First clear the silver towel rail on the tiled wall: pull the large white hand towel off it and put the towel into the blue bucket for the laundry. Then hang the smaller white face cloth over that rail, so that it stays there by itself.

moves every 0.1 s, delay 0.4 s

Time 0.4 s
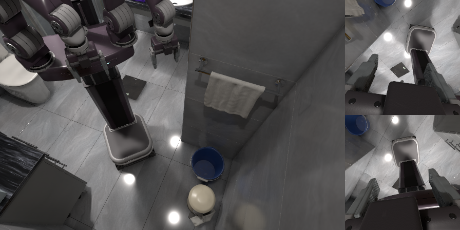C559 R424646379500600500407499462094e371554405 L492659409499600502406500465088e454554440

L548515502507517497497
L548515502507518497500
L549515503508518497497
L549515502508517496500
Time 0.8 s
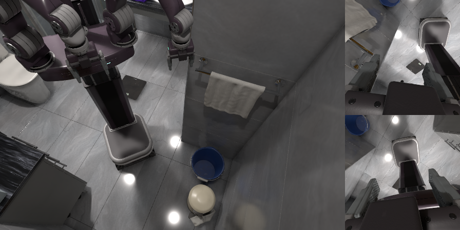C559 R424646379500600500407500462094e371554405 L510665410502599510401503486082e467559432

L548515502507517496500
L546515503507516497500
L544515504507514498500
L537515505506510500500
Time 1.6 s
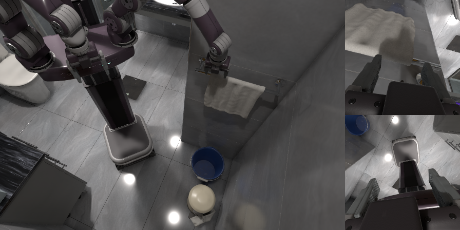C559 R424646379500600500407499462094e371554405 L552680411514595527406504535076e495579421

hold
L499498501500500500500
hold
hold
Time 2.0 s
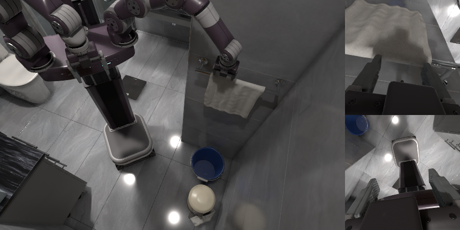C559 R424646379499600500407499462094e371554405 L561685414513594532408500538076e503589419

hold
hold
hold
L497497501
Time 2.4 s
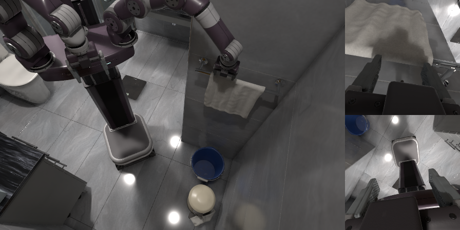C559 R424646379499600500407499462094e371554405 L561685414513594532408500538076e503590419

hold
hold
hold
L498499500
L498500501
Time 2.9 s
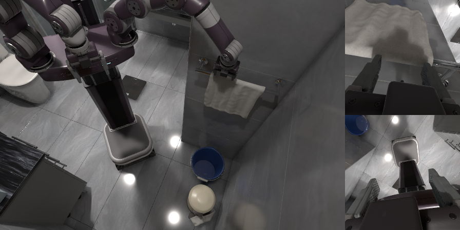C559 R424646379499600500407499462094e371554405 L561685414513594532408500538076e503590419

L499502502
L500504503
L500504503
L499504503
L499504502
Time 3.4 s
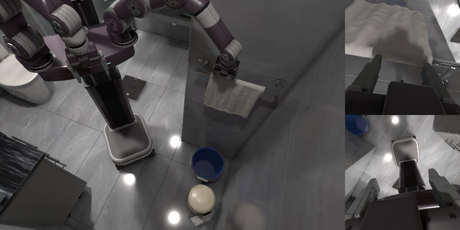C559 R424646379499600500407499462094e371554405 L561685414513594532408500538076e503590419

L499504502
L499504502
L499504502
L499504503
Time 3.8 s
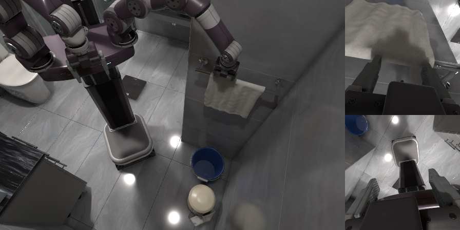C559 R424646379499600500407499462094e371554405 L561687415513594532408500538076e504591420

L499504503
L498499501
hold
hold
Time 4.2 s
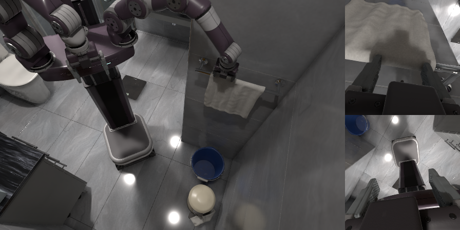C559 R424646379499600500407499462094e371554405 L561689415513594532408500538076e505592420

L499499501
hold
hold
hold
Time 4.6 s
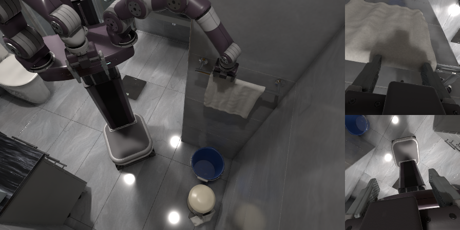C559 R424646379499600500407499462094e371554405 L561690416513594532408500538076e505593420

hold
L499500501
L499501501500500499490
L499501502500500499490
L499501502500500500490
L499501501500500500490
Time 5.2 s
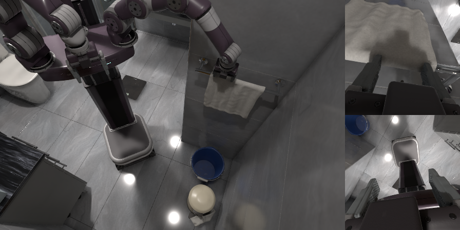C559 R424646379499600500407499462094e371554405 L561690416513594532408500538076e505593420

L500501501500500500490
L499501502500501500490
L499501502500501500490
L499501502500500500493
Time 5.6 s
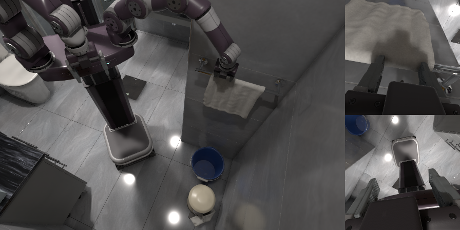C559 R424646379499600500407499462094e371554405 L561690416513594532407500538057e505593420

L499501502500500500490
L499501502500500500490
L499501502500500500490
L499501501500500500492
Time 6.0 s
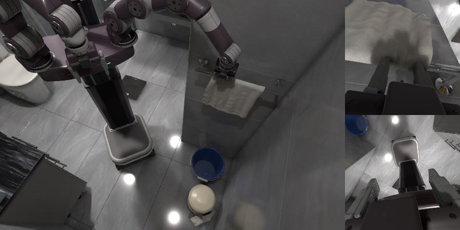C559 R424646379499600500407499462094e371554405 L562690416513594532408500539040e505593420

L499502501500500500490
hold
L498501502499501500491
hold
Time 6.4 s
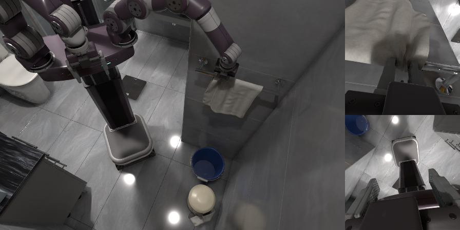C559 R424646379499600500407499462094e371554405 L562690416513594532408499538023e505593420

L499501502500500500494
L499501502500500500494
L498502502500500500495
L498501502500500500495
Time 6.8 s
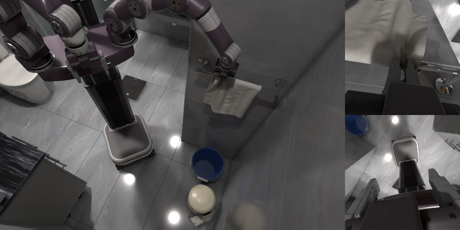C559 R424646379499600500407499462094e371554405 L562690416513594531408500539012e505593420

L499501502500500500495
L499502502
hold
hold
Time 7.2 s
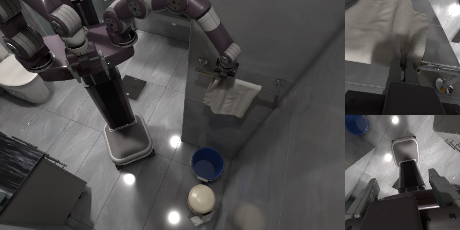C559 R424646379499600500407499462094e371554405 L562690416513594532408500539010e505593420

hold
L498496500499499499500
L496492499497497498500
L494484496494494495500
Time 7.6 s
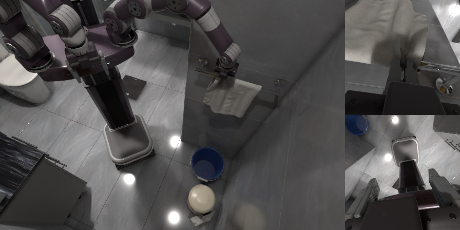C559 R424646379499600500407499462094e371554405 L562690416513594532408500539010e505593420

L492475494492492493500
L490468492490490492500
L490466490488488491500
L492470487488486492500
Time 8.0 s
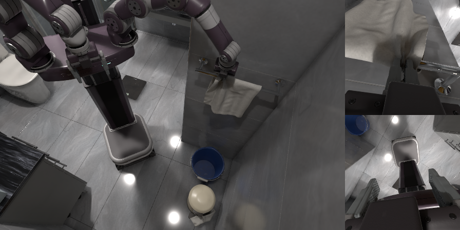C559 R424646379499600500407499462094e371554405 L561688415514595529407503536010e504591420

L495475485489486495500
L497481482489485497500
L498484480488485498500
L498485479488485498500
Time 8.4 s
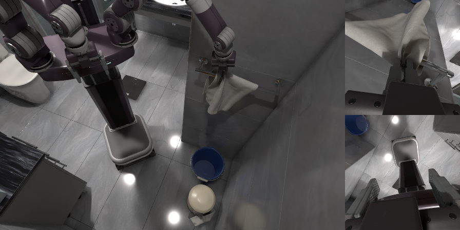C559 R424646379499600500407499462094e371554405 L558675411523596517404520519009e496579424

L498485479488484499500
L497486479488484499500
L497487479488485499500
L498486479487485499500
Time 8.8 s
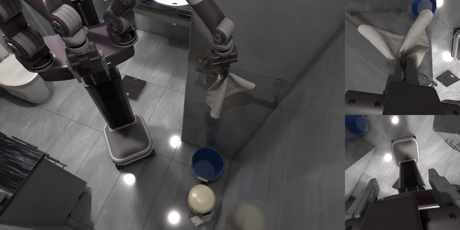C559 R424646379499600500407499462094e371554405 L557668403525597507404525494009e491574425

L499486480487484499500
L499486480488484499500
L498485479488485499500
L498485478488485499500
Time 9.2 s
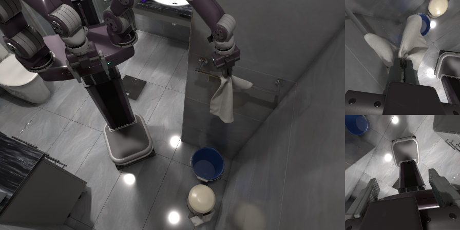C559 R424646379499600500407499462094e371554405 L556662393526596496409524467009e489572424

L497486478488485500500
L495486475487485500500
L492486471487485500500
L488487465487486501500
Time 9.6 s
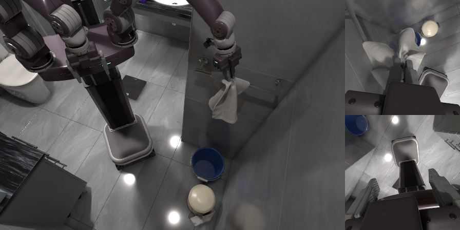C559 R424646379499600500407499462094e371554405 L557657384530594485419517443009e486571423

L485488461486486502500
L483488458485487503500
L483488457485487503500
L481489458486487503500
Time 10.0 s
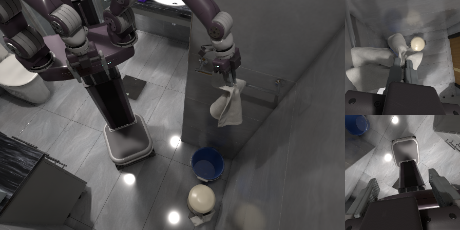C559 R424646379499600500407499462094e371554405 L555651372534591476435505424009e484570422

L479490459486487504500
L475491459485488506500
L472492460485489507500
L470493461486490508500
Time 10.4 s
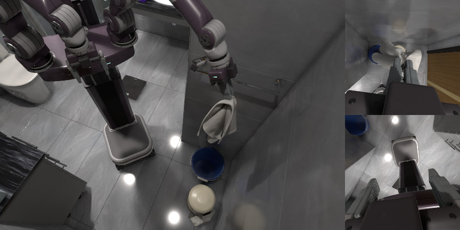C559 R424646379499600500407499462094e371554405 L548647353537586465452486414009e480570417

L468494461486490508500
L466494461485490509500
L464495462486490510500
L462495463487491511500
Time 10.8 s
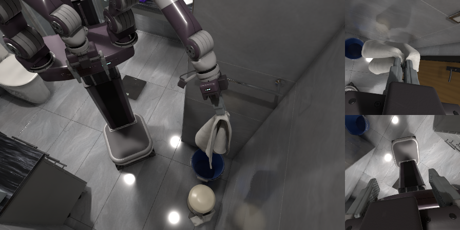C559 R424646379499600500407499462094e371554405 L538644336537581455470464412009e476570411

L458495464488492511500
L454496465488493512500
L453497466489494513500
L455497469490494513500
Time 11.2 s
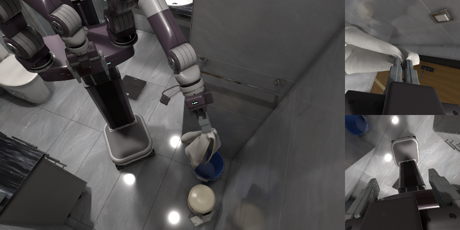C559 R424646379499600500407499462094e371554405 L524642319534576445490444417009e471572405

L460497473491495512500
L471498480494496509500
L481498488496498505500
L490498495
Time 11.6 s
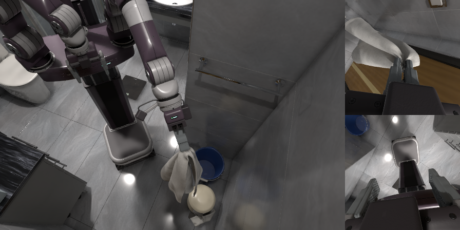C559 R424646379499600500407499462094e371554405 L506641303528572436510432427009e465573400

L497499500499500501500
hold
hold
L499499501499499500500
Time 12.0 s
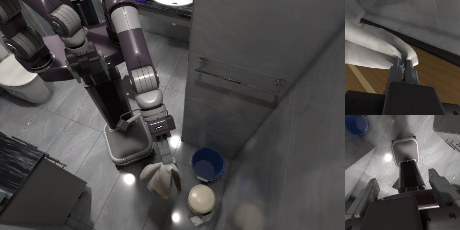C559 R424646379499600500407499462094e371554405 L495640295523570432521428434009e461575396

hold
hold
hold
R499500501
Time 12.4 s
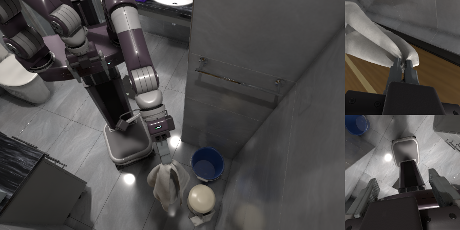C559 R424646379499600500407499462094e371554405 L495640295523570432521428434009e461576396

R499502501e500503500 L500501501e501503499
R499506501e500507500 L500506501e501507499
R499510501e500512500 L499511501e501511499
R499514501e500515500 L499512501e500515500
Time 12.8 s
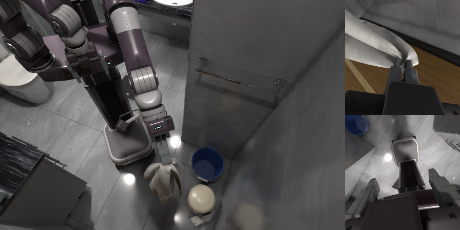C559 R424646379500600500407499462094e371554405 L495640295523569432522428434009e460576396

R499517501e500518500 L499517501e500519500
R499520501e501520499 L499519501e500521499
R499523501e502521499 L499523502e501522499
R499524501e502521499 L499523502e501522499
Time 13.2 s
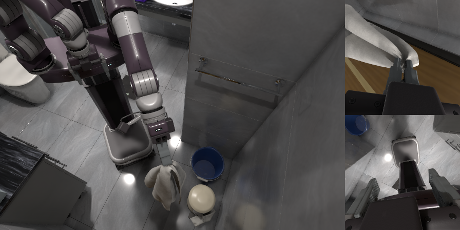C559 R424650379499600500407499462094e371556405 L495644295523569432522428434009e461578395

R499523501e502521499 L499521501e501522499
R499520501e501520500 L499519501e500521499
R499519502e500520500 L498518501e500520499
R499519502e500520500 L498519501e500520499
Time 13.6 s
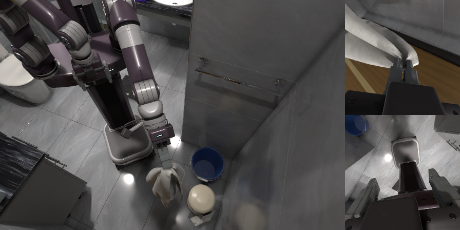C559 R424660379499600500407499462094e371565405 L495654295523569432521428434009e461587395

R499518501e500520500 L499518501e501521499
R499519501e501520499 L499519501e501521499
R499519501e501520499 L499519501e501520500
R499519501e500520500 L499518501e501520500
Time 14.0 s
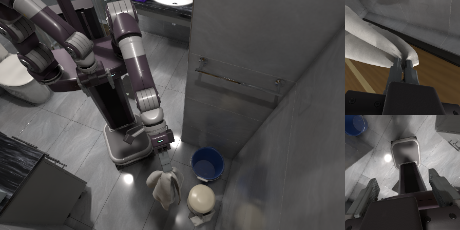C559 R424669379499600500407499462094e372574405 L495663295523569432521428434009e461596395

R499520501e500521500 L499519501e501521500
R499520501e500521500 L499519502e501521500
R499519501e500521500 L499518501e500521500
R499520501e501521499 L499519501e501522499
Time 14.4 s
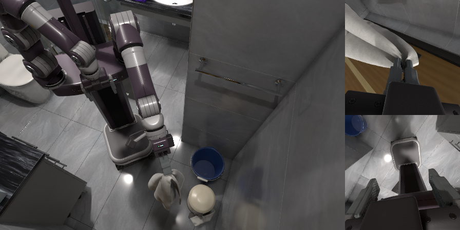C559 R424678379499600500407499462094e372582405 L495672295523569432521428434009e461605395

R499520501e501521499 L499520501e501521499
R499519501e500520500 L499518501e501520500
R499520501e501520500 L499519501e501521499
R499520501e501520499 L499519501e501521499
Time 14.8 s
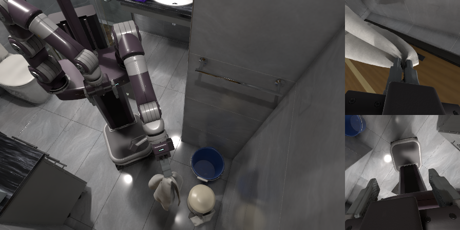C559 R424687379500600500407499462094e371592405 L495681295523569432521428434009e461613395

R499518501e500520500 L499519501e501521500
R499519501e500520500 L499519501e501521500
R499519501e500520500 L499517501e501520500
R499519501e501520500 L499517501e501520500
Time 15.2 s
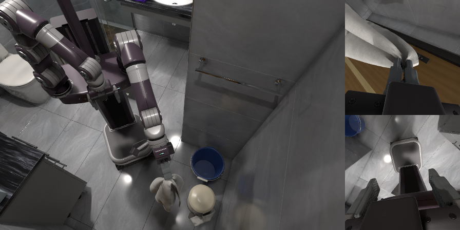C559 R424696379499600500407499462094e372600405 L495690295523569432522428434009e461622395

R500519501e501520499 L499519501e501520499
R500519501e501520499 L500519501e501520499
R499519501e500520500 L500518501e501520500
R499519501e500520500 L499518501e500521500
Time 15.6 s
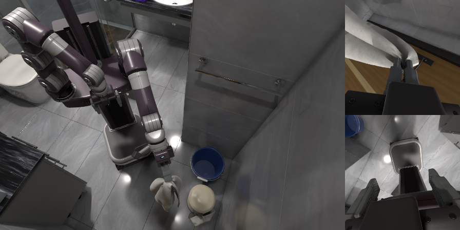C559 R424704379500600500407499462094e371609405 L495698295523569432522428434009e461631395

R499519501e500520500 L499518501e500521500
R499519501e500520500 L499518501e500520500
R499519501e500520500 L499519501e501520499
R499518500e500520500 L499518501e500520500
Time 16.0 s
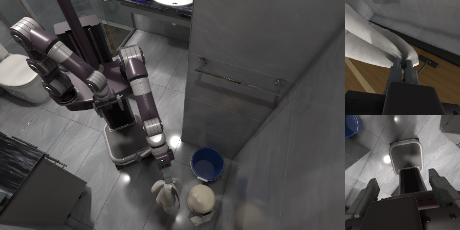C559 R424713379499600500407499462094e372618405 L495707295523569432522428434009e461640395

R499517500e499520500 L499517501e500520500
R499515501e498520501 L499513501e500519501
R499511501e498516501 L499510501e500515501
R499506501e500509500 L499506501e500510500
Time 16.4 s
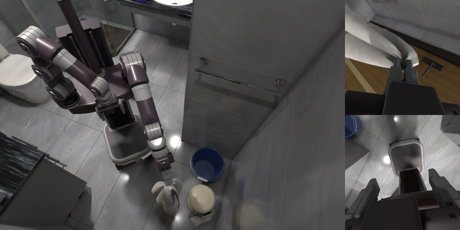C559 R424722379500600500407499462094e371627405 L495716295523569432522428434009e461649395

R500503501e501503499
R500501501
hold
hold
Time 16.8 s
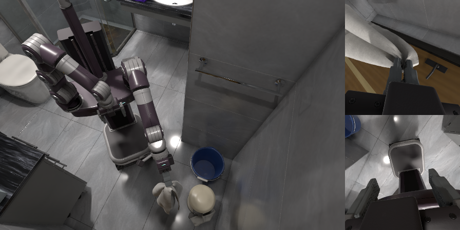C559 R424728379500600500407499462094e371635405 L495722295523569432522428434009e460656396

R499500501
hold
R499502501 L499501501
R499505501e501506500 L499504501e501505499
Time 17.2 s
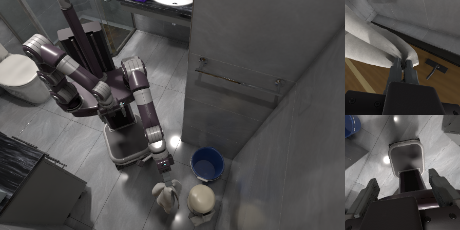C559 R424728379499600500407499462094e371635405 L495722295523569432521428434009e460657396

R499509501e500511500 L500509501e501510499
R499512501e500514500 L500512500e501515500
R500516501e500517500 L499515500e500518500
R500520501e501520500 L499518501e500520500
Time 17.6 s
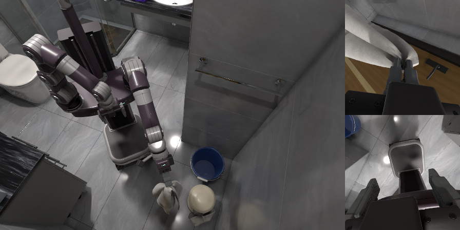C559 R424729379500600500407499462094e371636405 L495723295523569432521428434009e460657396

R499522500e501521499 L499521501e501522499
R499525500e503521498 L499525501e501522498
R499523501e502521499 L499522501e501521499
R499521501e500521500 L499520501e501521499
